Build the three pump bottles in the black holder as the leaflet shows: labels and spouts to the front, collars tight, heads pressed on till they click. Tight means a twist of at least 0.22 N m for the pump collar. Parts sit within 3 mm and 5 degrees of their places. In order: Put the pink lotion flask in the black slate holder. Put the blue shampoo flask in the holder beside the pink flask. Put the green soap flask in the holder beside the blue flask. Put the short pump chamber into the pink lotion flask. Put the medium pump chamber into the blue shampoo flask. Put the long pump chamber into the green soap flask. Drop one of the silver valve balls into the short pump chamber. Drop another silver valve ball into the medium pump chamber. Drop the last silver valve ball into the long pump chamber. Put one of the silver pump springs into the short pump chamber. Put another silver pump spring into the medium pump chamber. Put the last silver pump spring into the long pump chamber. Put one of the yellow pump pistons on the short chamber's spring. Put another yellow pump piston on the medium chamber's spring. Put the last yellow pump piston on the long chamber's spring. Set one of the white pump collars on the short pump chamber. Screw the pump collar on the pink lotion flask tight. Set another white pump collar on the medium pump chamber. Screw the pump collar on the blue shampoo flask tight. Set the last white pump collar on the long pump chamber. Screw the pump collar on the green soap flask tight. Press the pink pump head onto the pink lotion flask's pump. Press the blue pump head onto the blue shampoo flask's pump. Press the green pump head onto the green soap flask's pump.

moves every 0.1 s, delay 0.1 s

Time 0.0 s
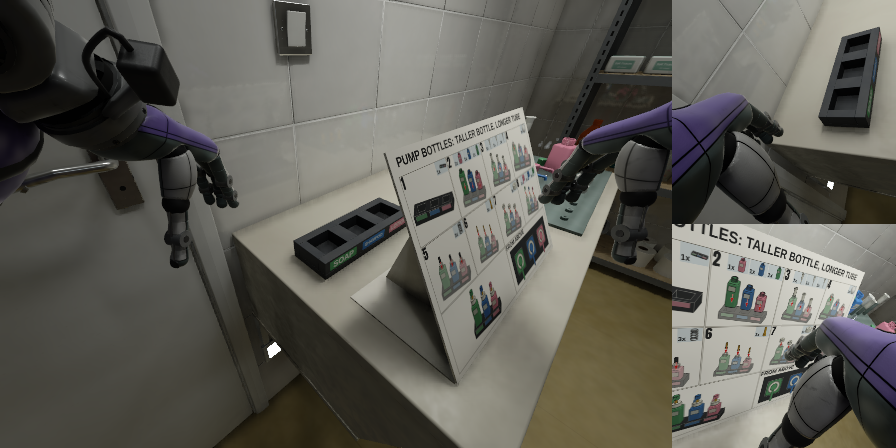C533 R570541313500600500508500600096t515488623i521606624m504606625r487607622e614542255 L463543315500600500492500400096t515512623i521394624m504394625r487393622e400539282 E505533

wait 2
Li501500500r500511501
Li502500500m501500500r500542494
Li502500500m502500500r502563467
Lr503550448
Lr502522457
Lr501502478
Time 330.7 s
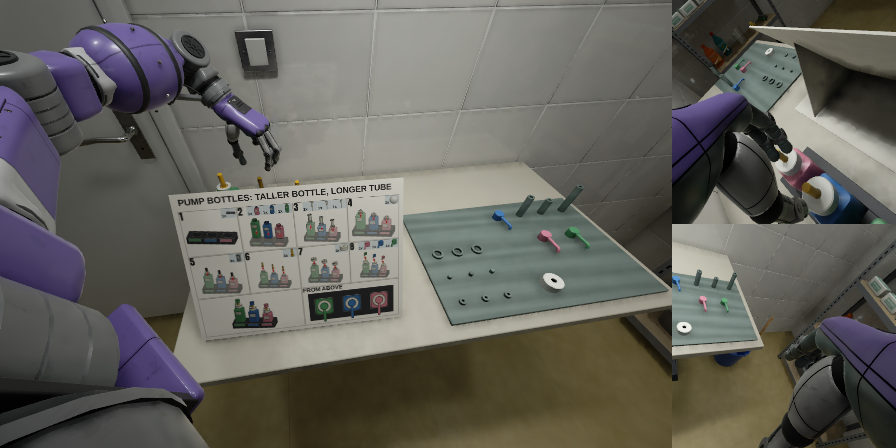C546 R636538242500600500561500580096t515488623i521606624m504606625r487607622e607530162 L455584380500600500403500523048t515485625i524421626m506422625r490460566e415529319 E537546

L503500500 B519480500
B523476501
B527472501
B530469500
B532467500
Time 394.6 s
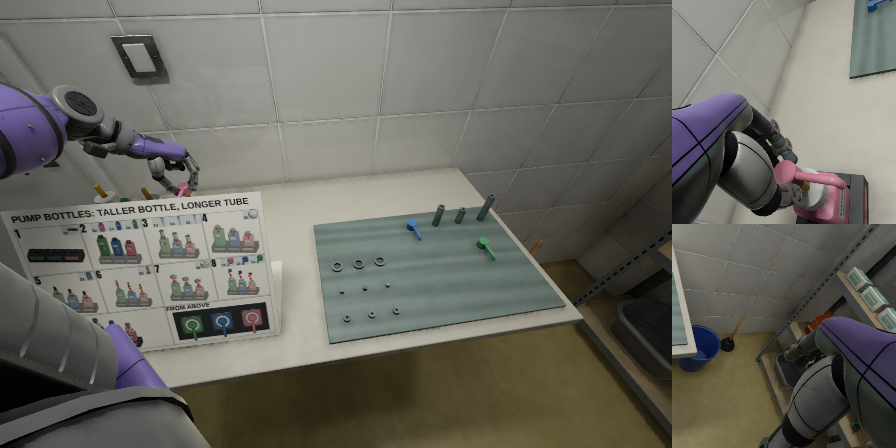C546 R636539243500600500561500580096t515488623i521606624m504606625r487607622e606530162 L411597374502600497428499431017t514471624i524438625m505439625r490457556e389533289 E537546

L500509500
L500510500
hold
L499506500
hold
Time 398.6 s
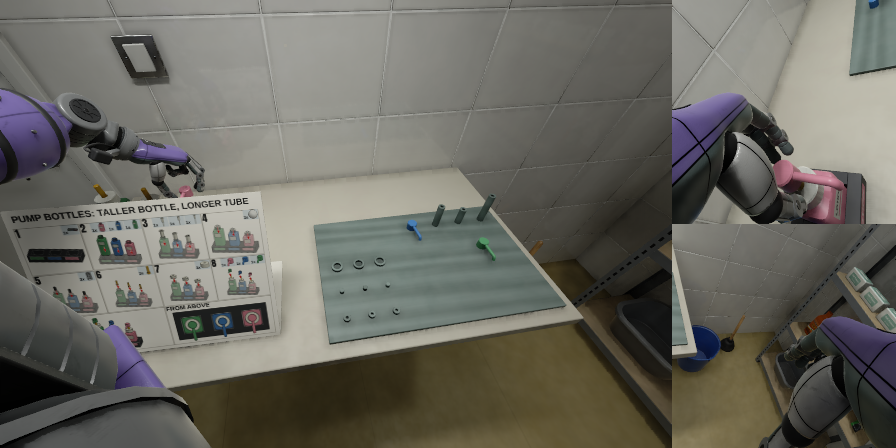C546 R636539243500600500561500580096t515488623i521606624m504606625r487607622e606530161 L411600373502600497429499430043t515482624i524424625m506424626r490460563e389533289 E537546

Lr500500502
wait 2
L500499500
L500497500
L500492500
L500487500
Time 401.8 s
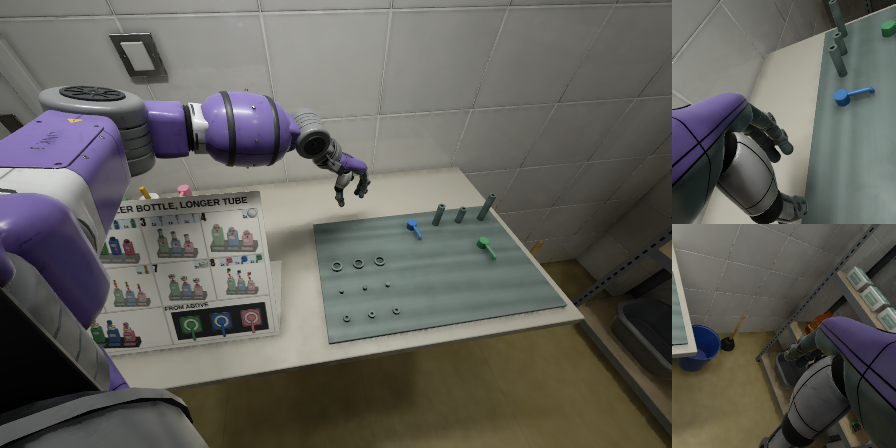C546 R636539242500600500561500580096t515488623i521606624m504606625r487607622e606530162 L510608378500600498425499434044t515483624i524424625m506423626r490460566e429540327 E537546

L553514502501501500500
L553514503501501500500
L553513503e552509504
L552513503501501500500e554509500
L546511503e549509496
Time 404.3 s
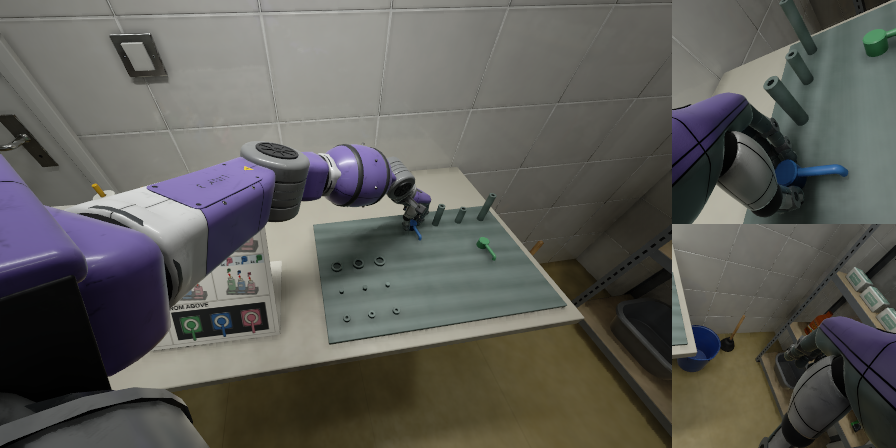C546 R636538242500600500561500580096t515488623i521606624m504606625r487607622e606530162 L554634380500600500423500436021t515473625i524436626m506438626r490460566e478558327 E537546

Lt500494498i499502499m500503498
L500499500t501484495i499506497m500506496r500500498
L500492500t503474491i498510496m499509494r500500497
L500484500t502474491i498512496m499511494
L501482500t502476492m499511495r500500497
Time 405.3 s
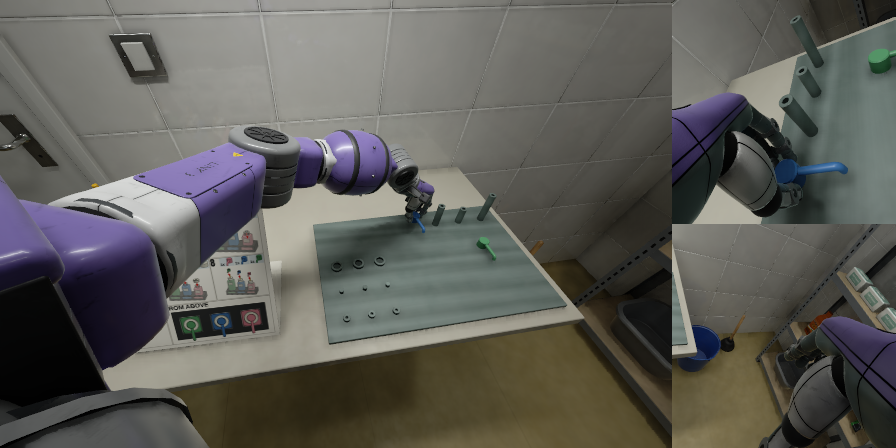C546 R636538242500600500561500580096t515488623i521606624m504606625r487607622e606530161 L554626380500600501423500436017t515471624i524437625m505440625r490459559e475553329 E537546

L486490499i498513496r500499498
L471482498500501500500
L458481498
L449484497499501500500r500499499
L448484497499501500500
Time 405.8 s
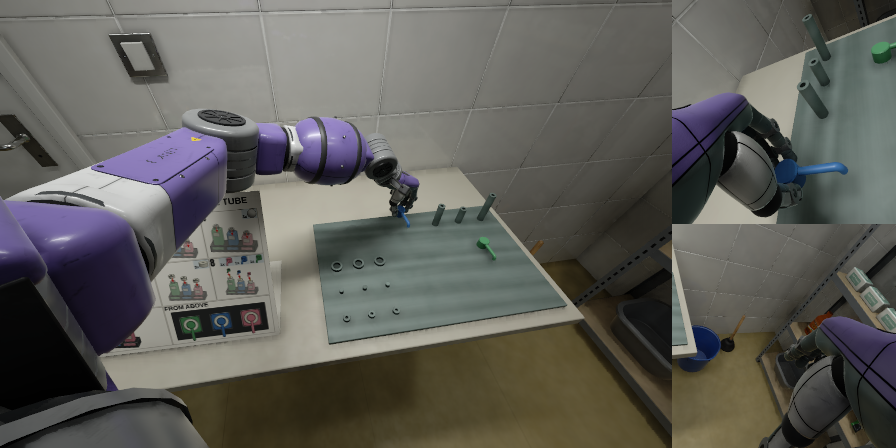C546 R636538242500600500560500580096t515488623i521606624m504606625r487607622e606530162 L541619379500600501423501437017t515471624i524437625m505440625r490458557e461549331 E537546

L447483497499502500500
L447482497e450484491
L447482497e453484488
L447482497499501500500e454486485
L448483496499502501500e457488482
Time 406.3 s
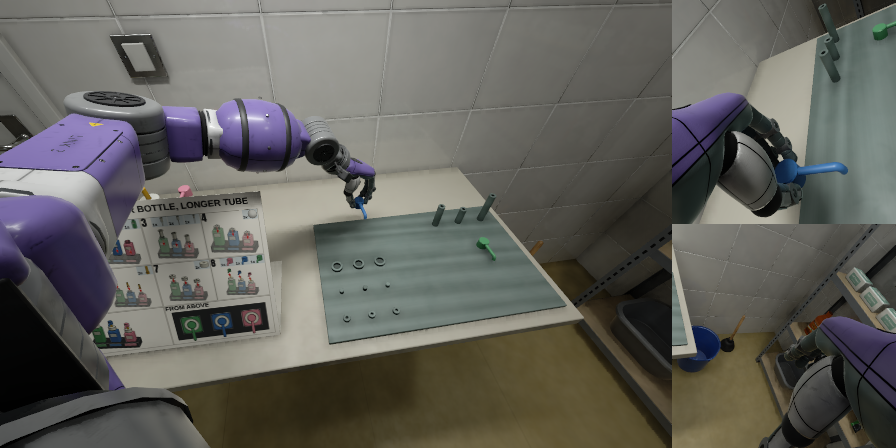C546 R636539243500600500561500580096t515488623i521606624m504606625r487607622e606530161 L512610378501600500421501438017t515471624i524437625m505440625r490457556e433542328 E537546

L448482497
L447482497499502500500
L447484497
L447483497t501477492m500510496
L448484497499501500500
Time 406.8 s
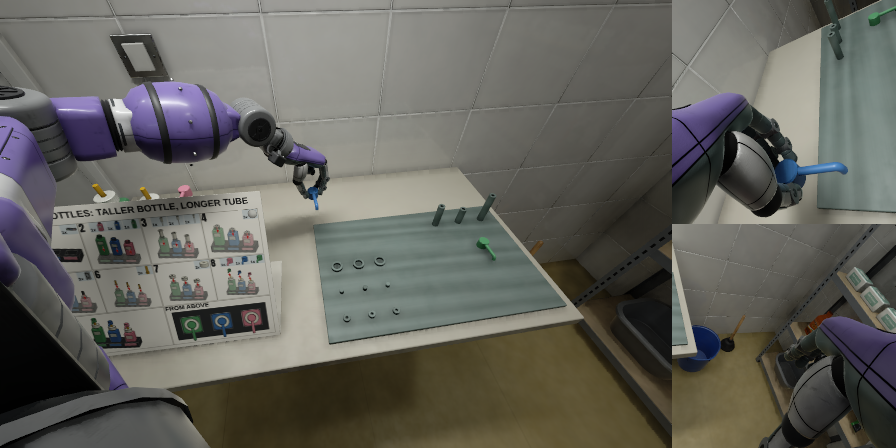C546 R636539243500600500560500580096t515488623i521606624m504606625r487607622e606530161 L486602376500600500420500440017t515471624i524437625m505440625r490457556e411536316 E537546

L447486497499502500500
L447487497
L446488497500501501500
L448488497500501501500e482496477
L447488497499502500500e485499478
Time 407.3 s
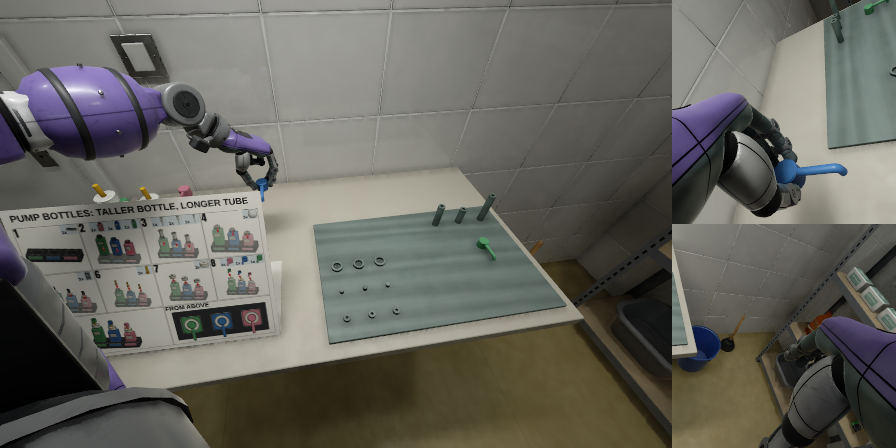C546 R636539243500600500561500580096t515488623i521606624m504606625r487607622e606530161 L457594375500600500418500442017t514471624i524437625m505440625r490457556e397531302 E537546

L447488497e487500479
L446488497
L448489497500501501500
L447490498499502501500
L447492498
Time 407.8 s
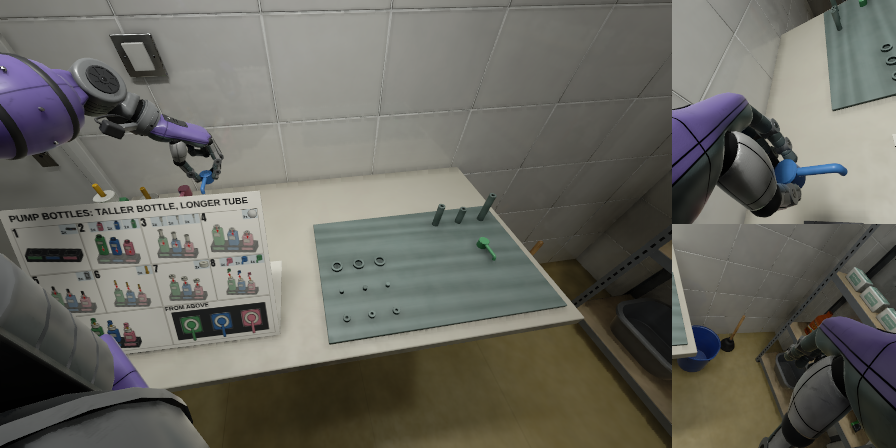C546 R636538243500600500560500580096t515488623i521606624m504606625r487607622e606530162 L425587373500600499417500445017t514471624i524438625m505440625r490457556e390530291 E537546

L445494497500501500500
L446497497
L448500497499501501500
L456501498499501501500
L466501498
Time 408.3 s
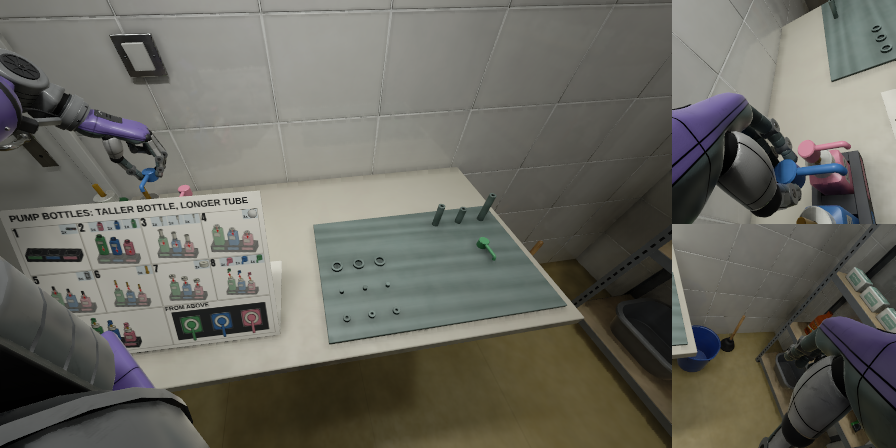C546 R636538243500600500561500580096t515488623i521606624m504606625r487607622e606530162 L396585371500600499416499446017t514471624i524438625m505440625r490457556e390531290 E537546

L481501499
hold
hold
L500500500
hold
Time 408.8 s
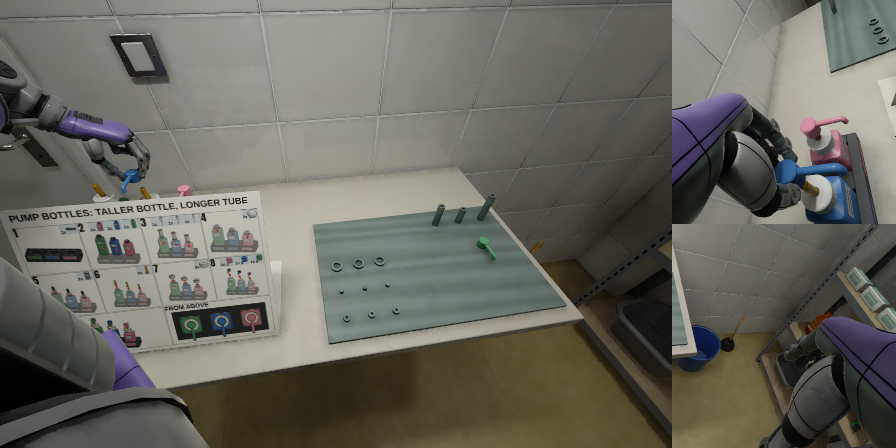C546 R636538242500600500561500580096t515488623i521606624m504606625r487607622e606530162 L389585371500600498415499447017t514471624i524438625m505440625r490457556e391531293 E537546

L500502500
L500509500t503477492i497514495
L500516501499499499500
L500515501
L500511500
hold
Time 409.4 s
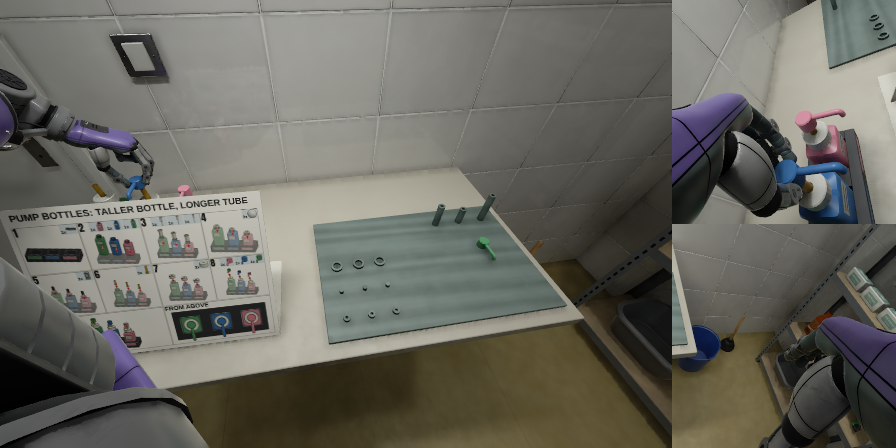C546 R636538243500600500561500580096t515488623i521606624m504606625r487607622e606530162 L389589371501600497416499446017t515471624i523437625m505440625r490457556e392532295 E537546

hold
L499501500
hold
hold
hold
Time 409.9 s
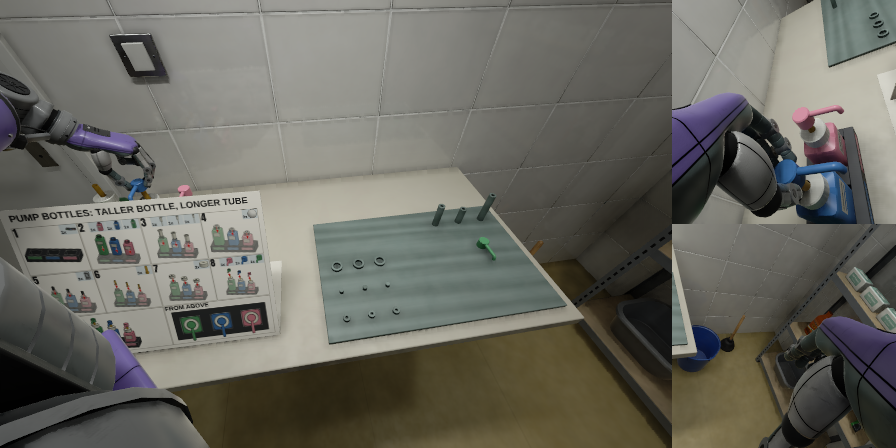C546 R636538243500600500561500580096t515488623i521606624m504606625r487607622e606530162 L389591371501600498416499446017t515471624i523437625m505440625r490457556e392532295 E537546

hold
hold
L500504500
L500507500
L500509500
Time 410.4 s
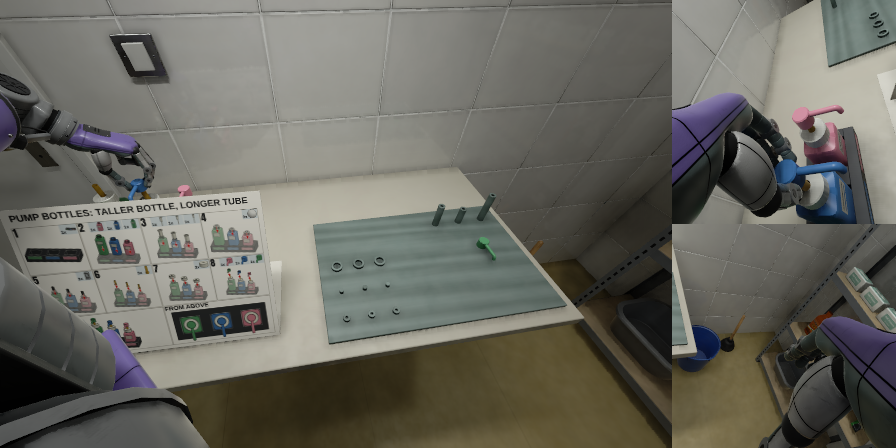C546 R636538243500600500561500580096t515488623i521606624m504606625r487607622e606530162 L389592371501600498416499446017t515471624i523437625m505440625r490457556e392532295 E537546

L499509500
L499508500t502477492m501509496
hold
hold
hold
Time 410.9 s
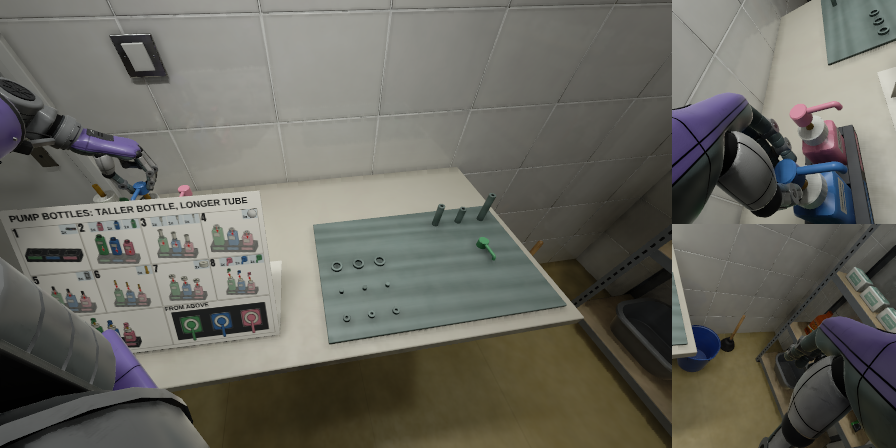C546 R636539243500600500561500580096t515488623i521606624m504606625r487607622e606530162 L389594371501600498416500446017t515471624i523437625m506440625r490457556e392533295 E537546

hold
hold
L499501500
L499498500
L500495500
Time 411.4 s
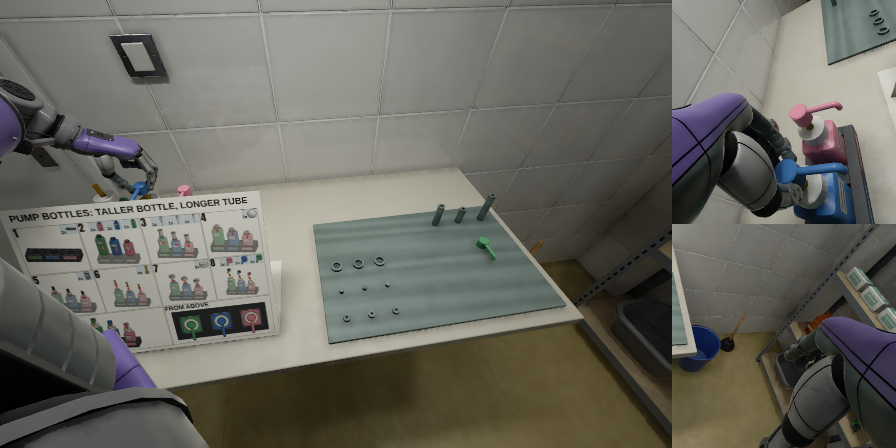C546 R636539243500600500561500580096t515488623i521606624m504606625r487607622e606530162 L389594371501600498416499446017t515471624i523437625m506440625r490457556e392533295 E537546

L500493499
hold
L500498500
hold
hold
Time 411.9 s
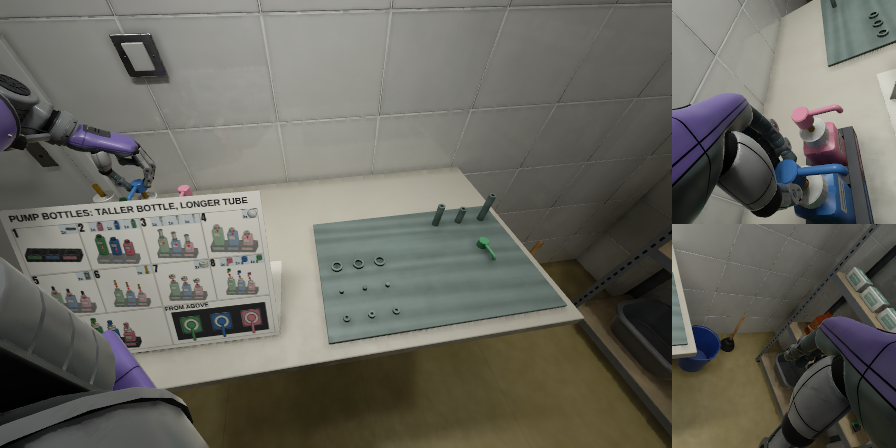C546 R636538243500600500561500580096t515488623i521606624m504606625r487607622e606530162 L388592371501600498416499446017t515471624i523437625m507440625r490457556e392532295 E537546

hold
hold
hold
L501503500
L502506499
L501506499
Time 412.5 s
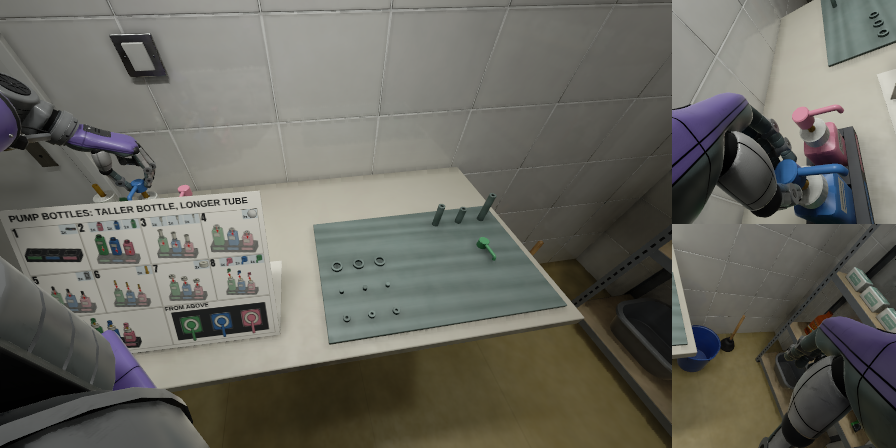C546 R636538243500600500561500580096t515488623i521606624m504606625r487607622e606530162 L389592371501600497416499446017t515471624i523437625m507440625r490457556e392532295 E537546

L500504499
L500502500
hold
hold
hold
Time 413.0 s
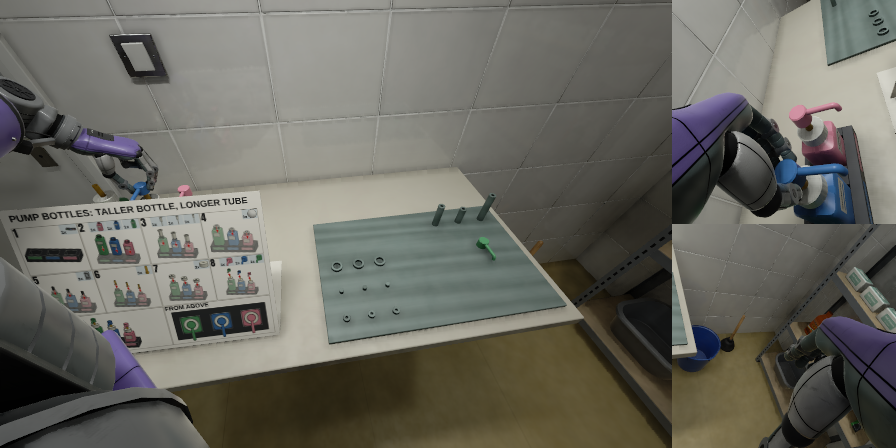C546 R636538243500600500561500580096t515488623i521606624m504606625r487607622e606530162 L389594371501600498416499446017t515471624i523437625m507440625r490457556e392533295 E537546

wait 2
Lt502483495i499510497m499506498
Lt500495499i500503499m500502499
Lt500501500i500499500m500499500
Lt500501500i499499500m501499500
Lt500502500i499498500m500498500
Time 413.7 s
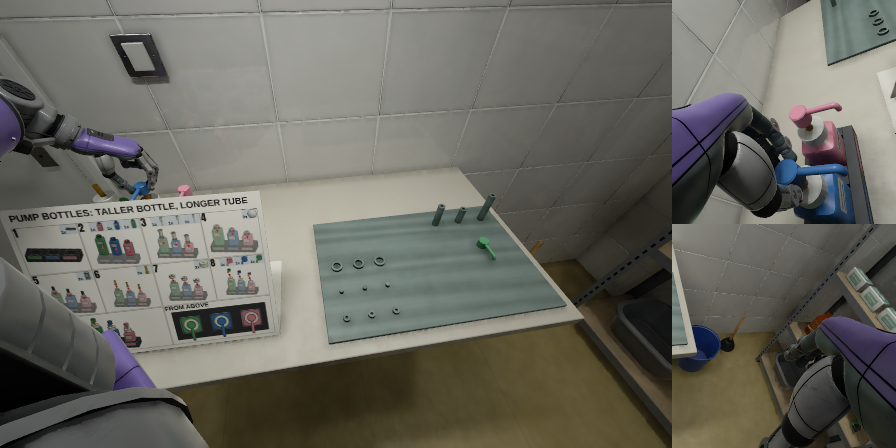C546 R636538243500600500561500580096t515488623i521606624m504606625r487607622e606530162 L389594371501600498416499446020t515473624i524436625m506439625r490457556e392533295 E537546

Lt500502500i500498500m500498500
L500501500t500506500i500494500m500492500r500501502
Lt500510500i500489500m500487500r500501505
Lt500507500i500491500r500502506
Lr500502506
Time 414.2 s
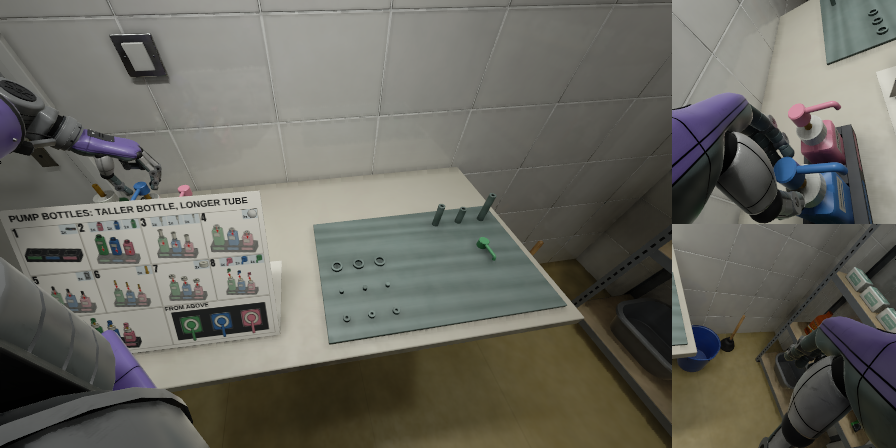C546 R636538242500600500561500580096t515488623i521606624m504606625r487607622e606530162 L389594370501600498416499446038t514481624i523427625m507428625r490458560e392533295 E537546

Lr500501505
hold
hold
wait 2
L500499500
L500496500
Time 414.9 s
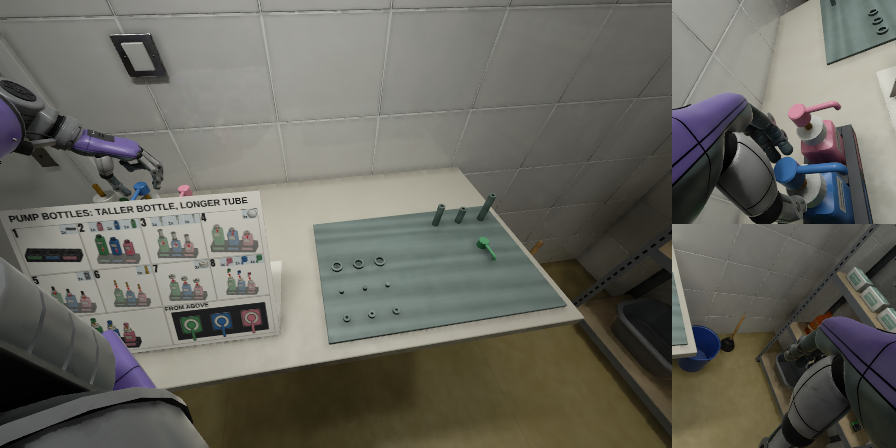C546 R636538243500600500561500580096t515488623i521606624m504606625r487607622e606530162 L389594371501600498416499446043t514482624i523424625m506424625r490460566e392533295 E537546

L500490499
L500487500
L500491500
L500497500
hold
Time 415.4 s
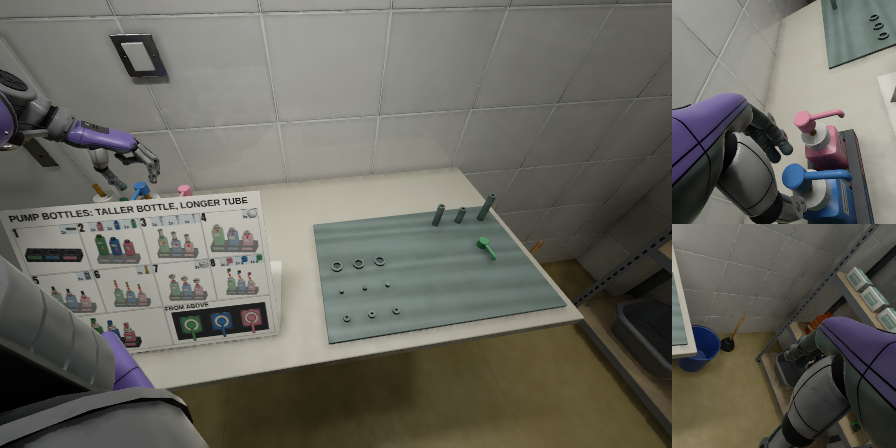C546 R636538243500600500561500580096t515488623i521606624m504606625r487607622e606530162 L389590370501600498416499446043t514482624i523424625m506424625r490460566e392532294 E537546

hold
L500493500
L500486500
L500485500
L500487500
L500492500
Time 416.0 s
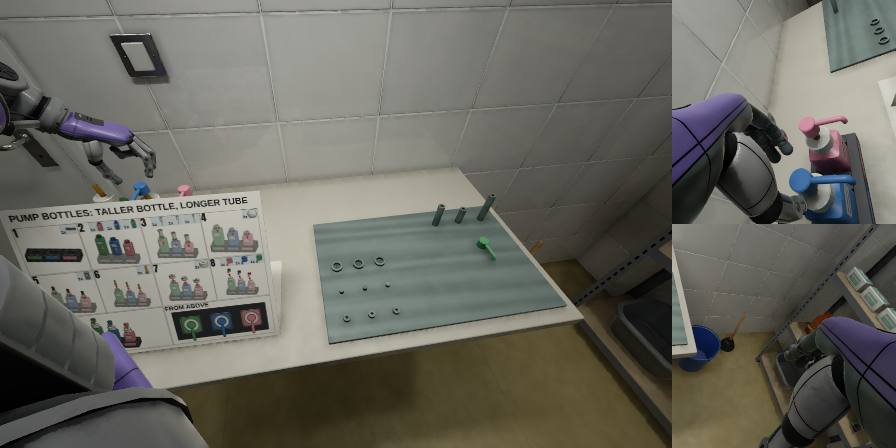C546 R636538243500600500561500580096t515488623i521606624m504606625r487607622e606530162 L389585370500600498416499446043t514482624i523424625m506424625r490460566e391531293 E537546

hold
hold
hold
B502498500
B509491501
B518483502
